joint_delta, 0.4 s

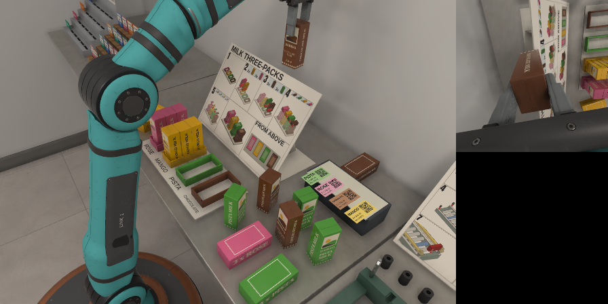R joints -6 9 60 0 111 -92, 694 67 395, 0 0 -100, -99 -15 0, 38. Base. Camera 80 -555 694, 42 64 -64, 84 -54 0

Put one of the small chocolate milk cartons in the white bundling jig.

R521392634500474522496 B500500500
